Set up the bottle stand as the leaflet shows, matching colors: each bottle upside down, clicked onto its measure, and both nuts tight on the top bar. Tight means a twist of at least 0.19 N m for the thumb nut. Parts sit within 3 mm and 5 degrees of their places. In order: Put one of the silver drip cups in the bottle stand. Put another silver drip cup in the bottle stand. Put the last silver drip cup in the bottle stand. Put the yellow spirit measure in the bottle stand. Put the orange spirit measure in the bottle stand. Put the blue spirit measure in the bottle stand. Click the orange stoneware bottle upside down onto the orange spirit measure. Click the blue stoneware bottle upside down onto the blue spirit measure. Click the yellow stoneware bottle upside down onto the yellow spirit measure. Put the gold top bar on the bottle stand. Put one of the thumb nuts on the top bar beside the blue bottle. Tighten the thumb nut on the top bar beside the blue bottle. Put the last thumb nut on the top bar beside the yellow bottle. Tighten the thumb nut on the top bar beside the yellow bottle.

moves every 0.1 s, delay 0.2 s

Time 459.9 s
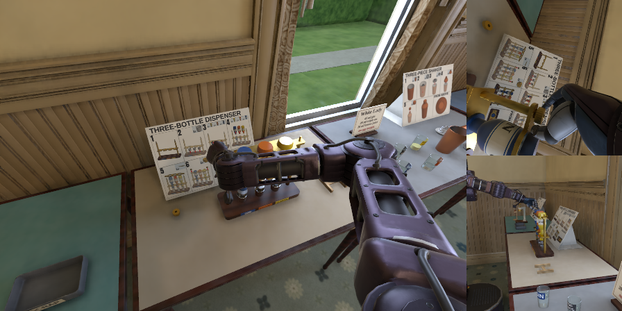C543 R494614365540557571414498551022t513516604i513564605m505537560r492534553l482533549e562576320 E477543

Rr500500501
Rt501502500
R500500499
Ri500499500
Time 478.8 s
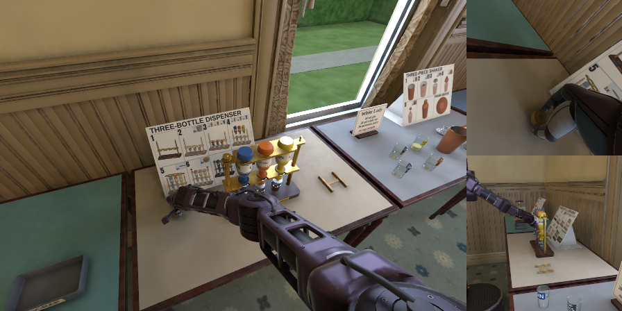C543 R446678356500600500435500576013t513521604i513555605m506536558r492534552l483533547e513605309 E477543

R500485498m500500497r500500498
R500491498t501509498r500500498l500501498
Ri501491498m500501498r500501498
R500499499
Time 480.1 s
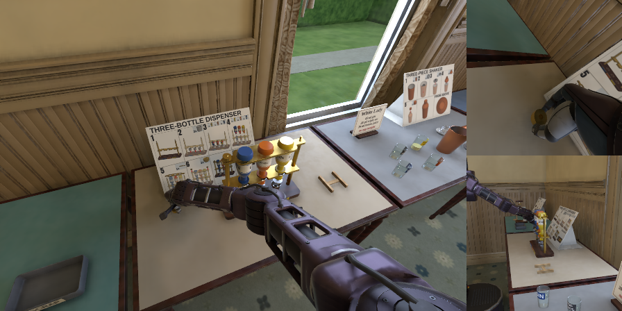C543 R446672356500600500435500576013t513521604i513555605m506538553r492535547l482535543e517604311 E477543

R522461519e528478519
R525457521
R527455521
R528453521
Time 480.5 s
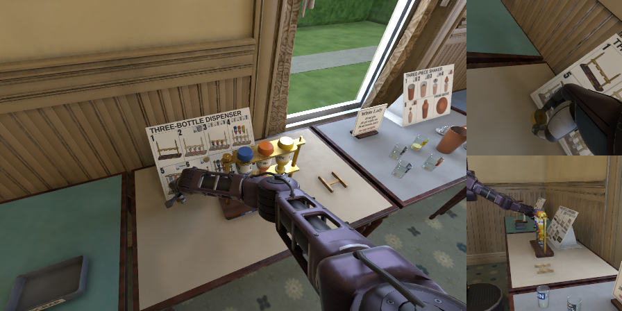C543 R452661362500600500435500576013t513521604i513555605m506538553r492535547l482535543e523599316 E477543

R529453521
R530453521
R532454520
R534455519499500500500e527473506
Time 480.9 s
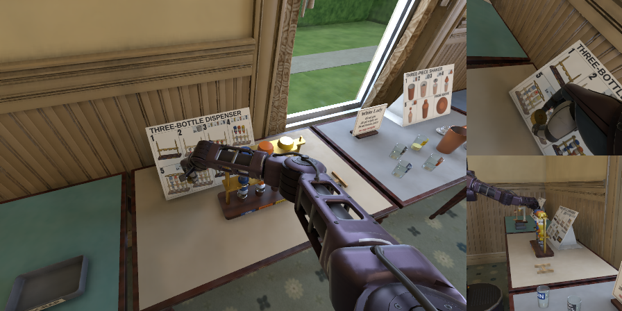C543 R463643371500600500435500576013t513521604i513555605m506538553r492535547l482535543e535590321 E477543

R536456517
R537457515
R540459513
R543461511
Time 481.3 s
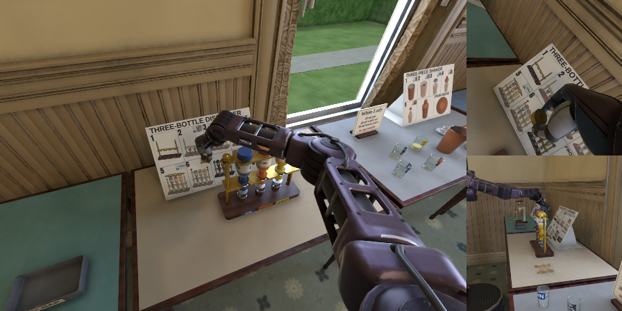C543 R477625379500600499435500576013t513521604i513555605m506538553r492535547l482535543e546579324 E477543

R546464508
R549468506
R551473503
R552477501
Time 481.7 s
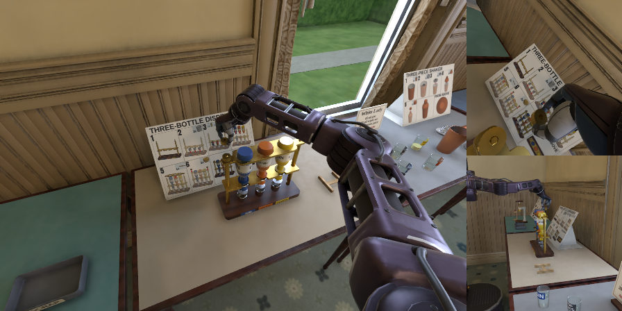C543 R495610383500600500435500576013t513521604i513555605m506538553r492535547l482535543e558572322 E477543

R553482499
R556485499e532490483
R557490500e529490483
R558493503t502510498i502491498r499501499
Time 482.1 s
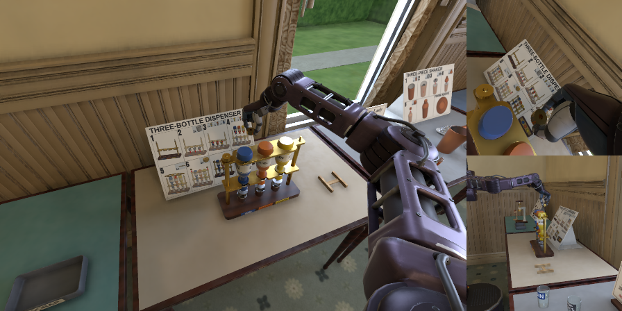C543 R516602384500600499435500576013t513521604i513555605m506538553r492535547l482535543e571568317 E477543

R558498506
R556501509
R554507511
R549513510
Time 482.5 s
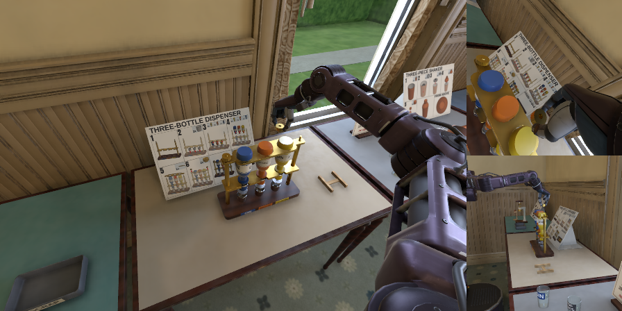C543 R540600387500600499435500576012t513521604i513555605m506538553r491536547l482535543e581565311 E477543

R533519507500500500500
R516521503
R504514500
R500505499
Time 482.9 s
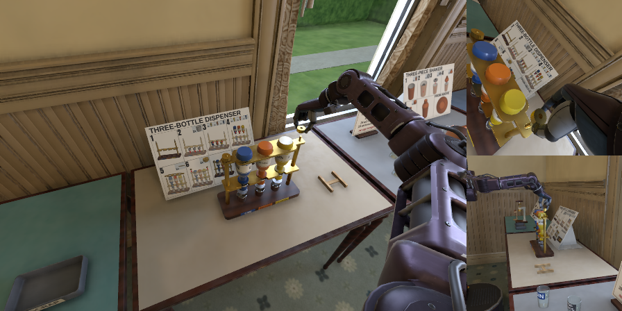C543 R557606390499600499435500576012t514522604i513555605m506538553r491536547l482535543e582567310 E477543

hold
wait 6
R499499498
hold
hold
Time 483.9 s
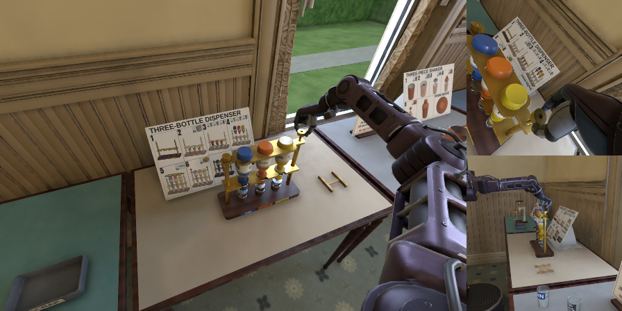C543 R557608391500600499435500576012t514522604i513555605m506538553r491536547l482535543e582568310 E477543

hold
R500499498499500501500
R500499497
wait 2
R499499498
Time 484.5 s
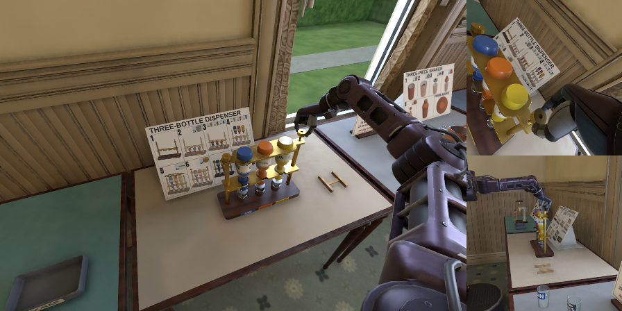C543 R558608390499600498435500576012t514522604i513555605m506538553r491536547l482535543e582568309 E477543

hold
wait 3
R499499499500500501500
R500499500
R499501500
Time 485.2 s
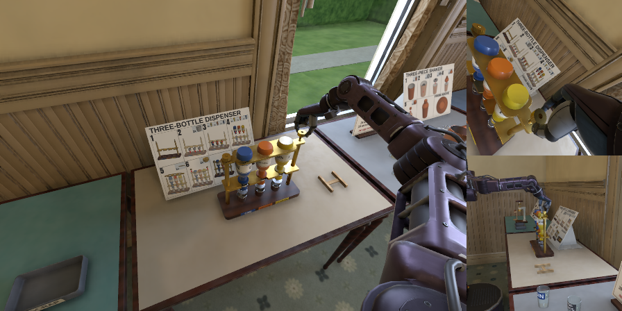C543 R558608390499600498435500576012t514522604i513555605m506538553r491536547l482535543e583568309 E477543

R499502499
R499503498
R500503498500500500500
hold
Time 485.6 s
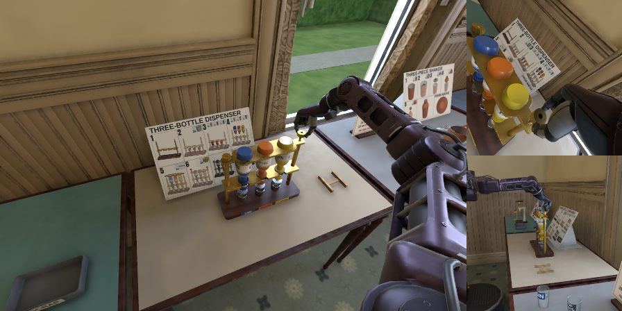C543 R557609390498600498435500576012t514522604i513555605m506538553r491536547l482535543e582568310 E477543

R499500499
hold
hold
hold
hold
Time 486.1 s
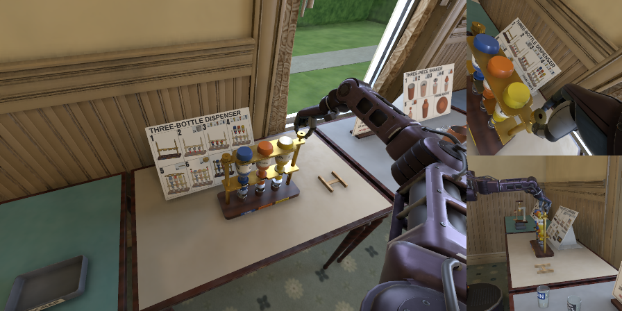C543 R558610390498600498435500576012t514522604i513555605m506538553r491536547l482535543e582569310 E477543

hold
R499502498
R500505498
R500507498500502500500
R499506499500505500500
R499503499500509500500
R499501498500511500500
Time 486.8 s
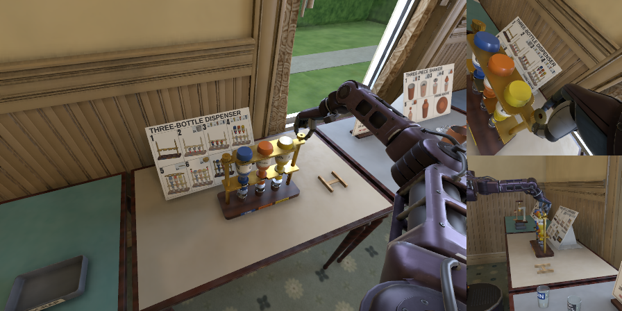C543 R558612390498600498435500576012t514522604i513555605m506538553r491536547l482535543e582570309 E477543

R500501498500513500500
R500501499500514500500
R500501499500514500500
R500501499500515500500
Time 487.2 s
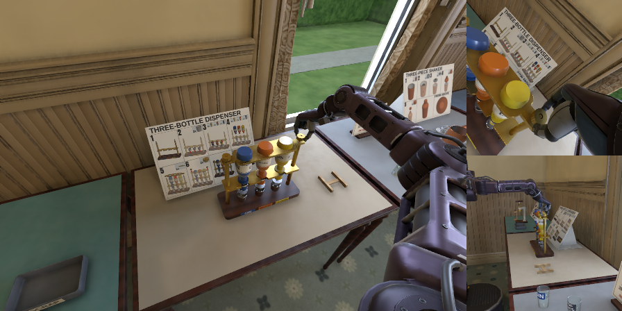C543 R558613390497600498447500585012t513522604i514555605m506538553r491536547l482535543e585569307 E477543

R500501499500515500500
R499500499500514500500
R499500499500509499500
hold
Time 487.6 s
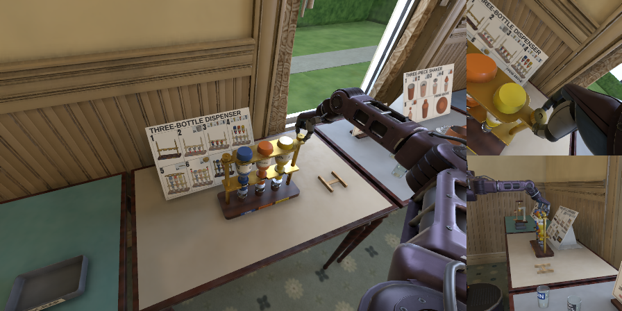C543 R558613390497600499465500594012t513522604i514555605m506538553r491536547l482535543e587569306 E477543

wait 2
Rt501505499i500495499
Rt500499500i500499500
Rt500498500i500502500
Rt500496500i500504500
Rt500491500i500511500m500499502r500500501l500500501
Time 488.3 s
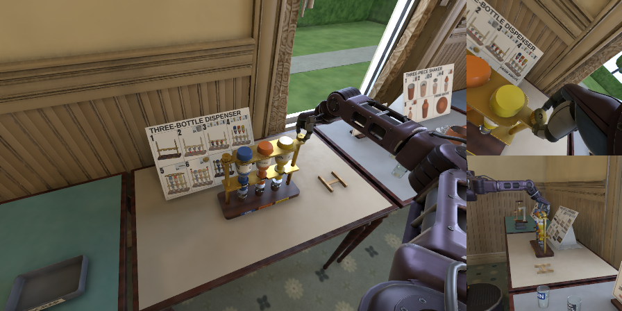C543 R558613390497600499473500596014t512520604i513556606m506538553r491536547l482535543e587569305 E477543

Rt500491500m500500505r501497503l501498502
Rt500495500m500500506r500498505l500499504
Rm500500505r500499503l500499503
Rm500500504r500500502
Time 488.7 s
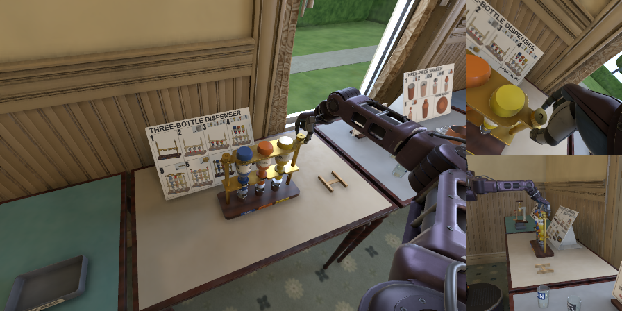C543 R558613390497600499473500596027t512512604i513566606m506537556r492534549l482534544e587569305 E477543

Rm500499503r500501503l500500501
R498500501l500500501
R495501504501500498500r500500503l500500501
R493501507501500497500m500500501l500500501e492498508
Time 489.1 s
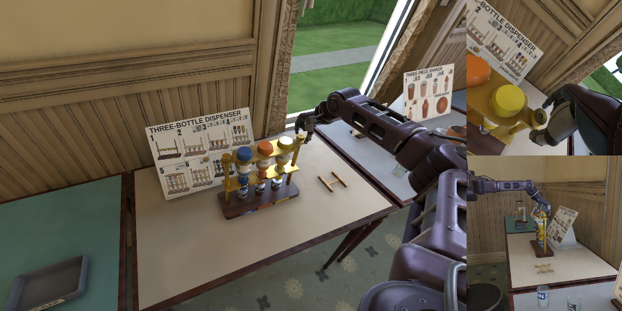C543 R558613390497600499473500596028t512512604i513567606m506536561r492534553l482533547e587569305 E477543

R492501508l501500501
R494499507l501500502
R494499504t501504500r500500501
R495500502t501507500
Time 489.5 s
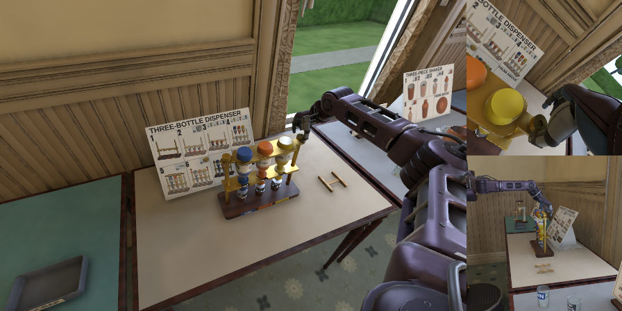C543 R556614393500600500473500596032t512507604i513567606m506536562r492534555l482533548e585568308 E477543

R495500501t502510500
R494500502t502511500
R494499503t503513500i499499500
R494499504t503514500
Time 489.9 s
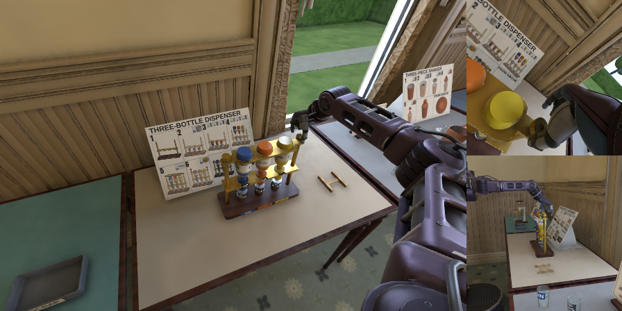C543 R555614394500600500473500596034t511505604i513567606m506536562r492534556l482533550e583569309 E477543

Rt504516500
R495500505t503519499
R495500506t502520499
R496500507t499521498
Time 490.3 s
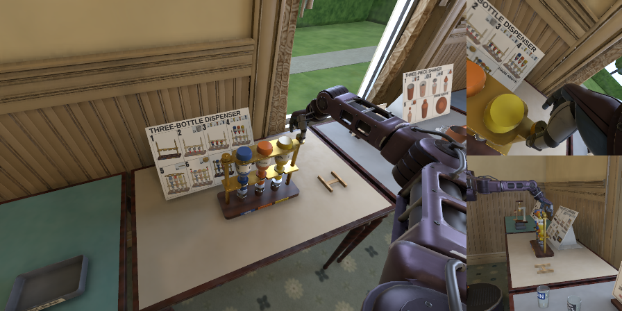C543 R554614394500600500473500596035t514504605i512566606m506536562r492534556l482533550e582569310 E477543

R499500506t496519498
R502500505t494512498
R502499503t493504499
R502499502t493498500
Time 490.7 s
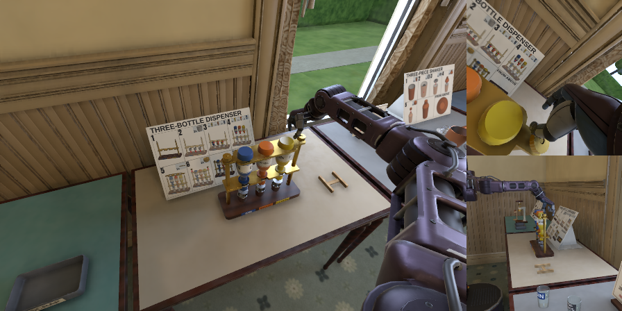C543 R553614396500600500473500596015t517524603i512566606m506536562r492534556l482533550e581569311 E477543

R503499502t494494501
R504500502t495490501
R504500501t495488502
R505500499t495486501
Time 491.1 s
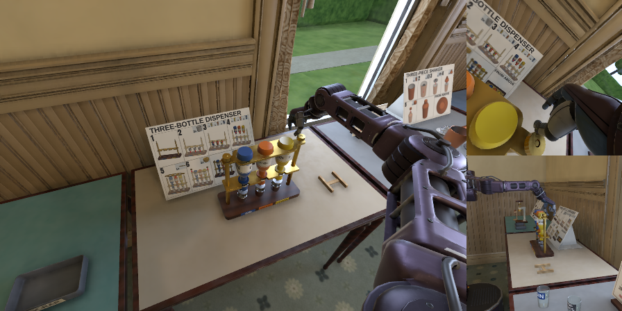C543 R553614398500600500473500596013t514526603i512566606m506536562r492534556l482533550e580569312 E477543

R506500498t495485501
R507500497t495483501
R507500495t495481501
R507501494t496480500
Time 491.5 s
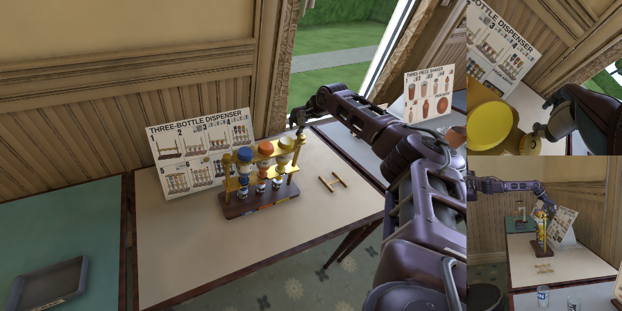C543 R555614398500600500473500596016t513523603i512566606m506536562r492534556l482533550e579569312 E477543

R506501492t498478500
R504501492t501477500
R501500492t505481500
R499499494t507491500
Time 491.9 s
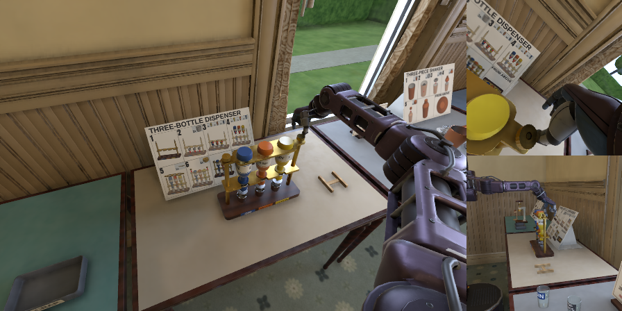C543 R557614397500600500473500596028t505511604i512566606m506536562r492534556l482533550e579569311 E477543

R499499495t506499500
R500499496t505504500
R500499496t504508501
R499499496t504509501
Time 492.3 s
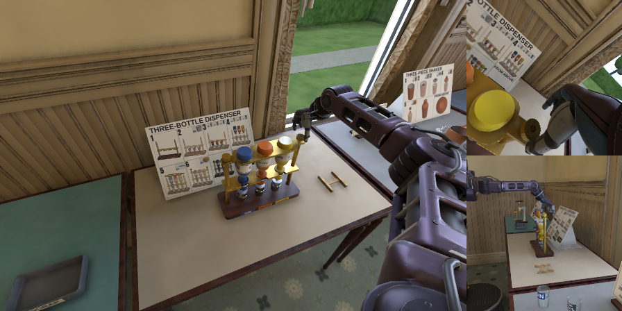C543 R557614396500600500473500596041t511498604i512566606m506536562r492534556l482533550e581569310 E477543

R498499496t503510501
R497499496t503511500
R497500496t503511500
R496500497t504511500
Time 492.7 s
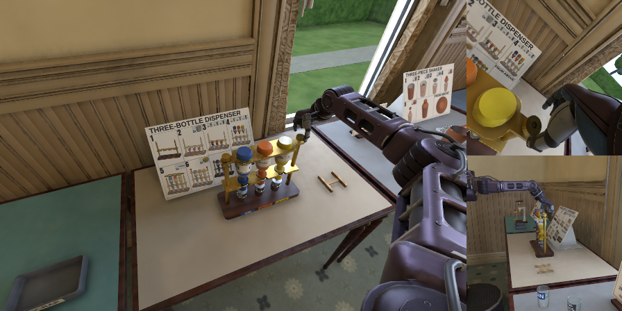C543 R557614395500600500473500596035t512504604i512566606m506536562r492534556l482533550e582569309 E477543

R495499497t504511500
R494499498t505511500
R494499499t506511499
R494499500t506512499
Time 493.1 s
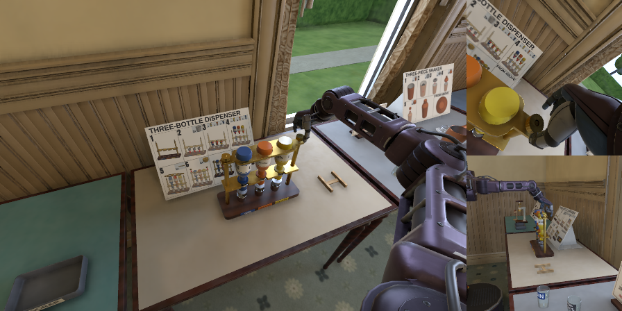C543 R557614394500600500473500596031t511508604i512566606m506536562r492534556l482533550e583569309 E477543

R493499500t507512499
R492499500t507513499
R491499501
R492499502t508514499
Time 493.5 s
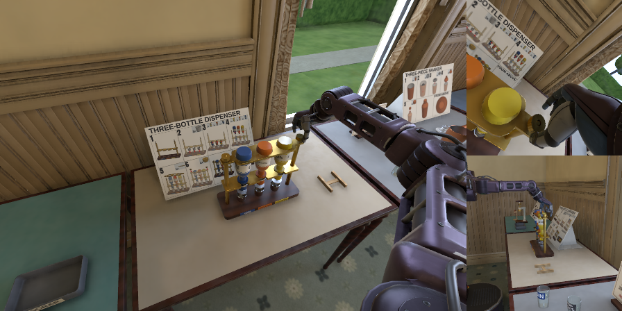C543 R556614393500600500473500596030t510509604i512566606m506536562r492534556l482533550e583569309 E477543

R492499503t507515499
R494499504t505516498
R495500505t501516498
R497500504t497513498
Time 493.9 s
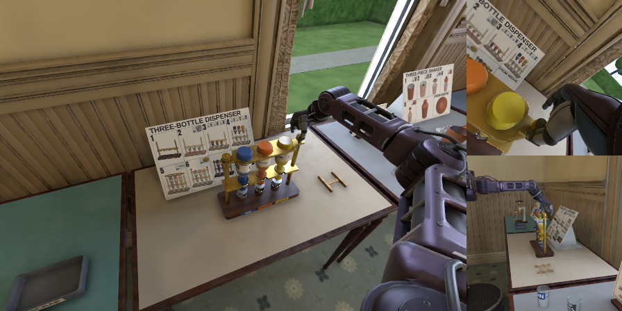C543 R554614393500600500472500596028t519510605i512566606m506536562r492534556l482533550e583569309 E477543

R498499503t495508499
R499499503t493503500
R499499503t492500500
R500499503t491498500
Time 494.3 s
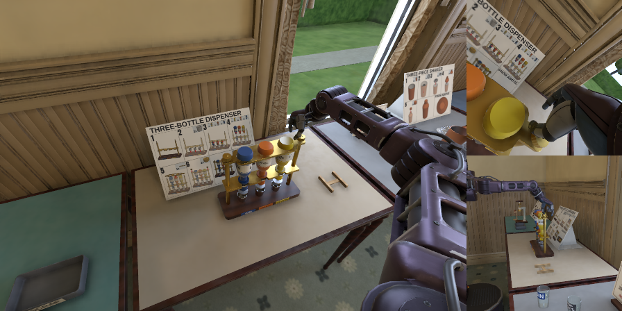C543 R553614394500600500473500596017t520522603i512566606m506536562r492534556l482533550e582569310 E477543

R501499503t490497500
R502499504t490496500
R504499504t489495500
R505500503t489493500
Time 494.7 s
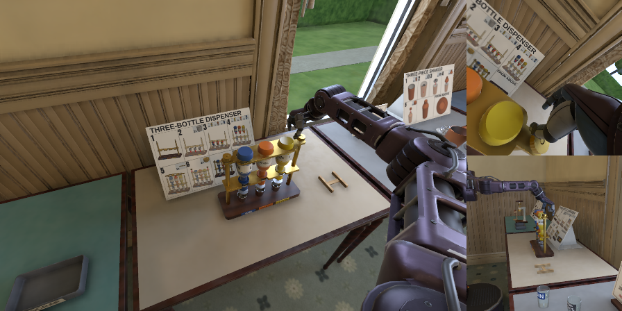C543 R553614396500600500473500596019t517520604i512566606m506536562r492534556l482533550e581569311 E477543

R506500502t489492500
R507500501t489491500
R508500500t489490500
R508500499t489488500
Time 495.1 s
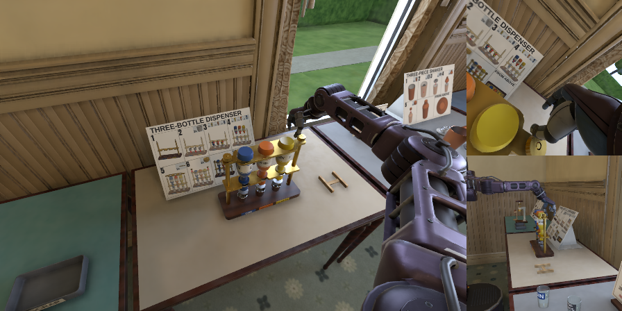C543 R553614398500600500473500596020t515519604i512566606m506536562r492534556l482533550e580570312 E477543

R509500498t489486500
R508500496t491484500
R507501495t495482500
R505501494t500482500
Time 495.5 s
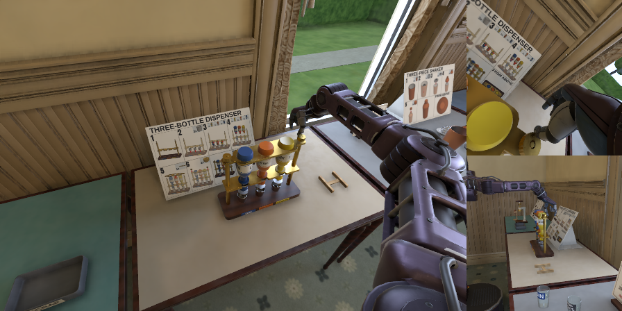C543 R555613398500600500473500596019t506520604i512566606m506536562r492534556l482533550e579569312 E477543

R502500495t505486500
R501499496t507493500
R501499496t508499500
R501499495t508503500
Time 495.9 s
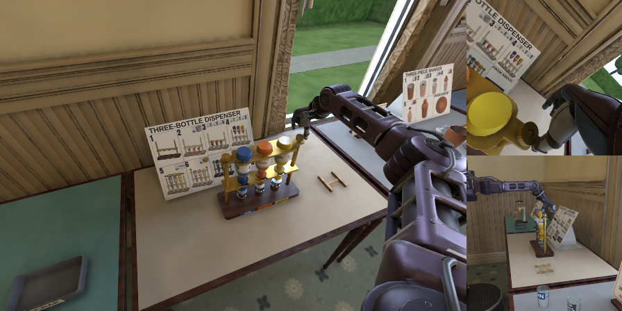C543 R556614398500600500473500596037t504502604i512566606m506536562r492534556l482533550e580570311 E477543

R500499495t508506501
R500499495t507507501
R499499496t507507501
R498499496t507508500
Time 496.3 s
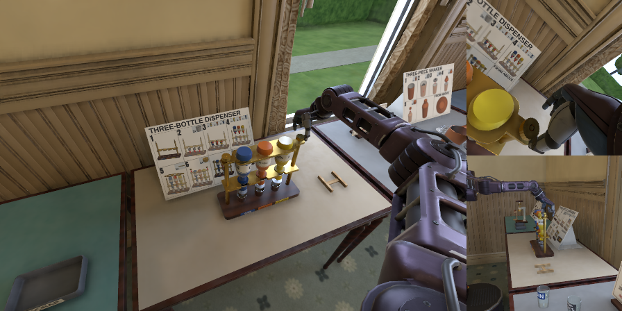C543 R557614396500600500473500596035t509504604i512566606m506536562r492534556l482533550e581569310 E477543

R497499496t508507500
R496499496t508507500
R495499496t508507500
R494499497
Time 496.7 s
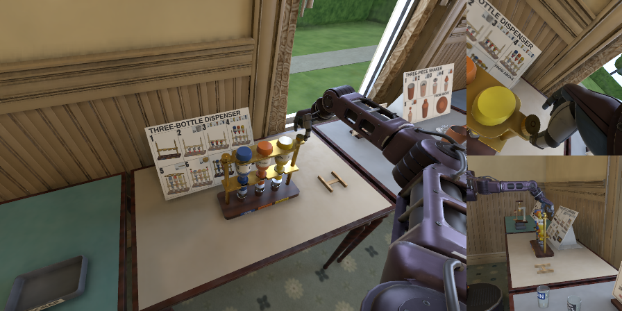C543 R558614395500600500473500596030t510509604i512566606m506536562r492534556l482533550e582569309 E477543

Rt509507500
Rt509508500
Rt510508500
Rt510509500
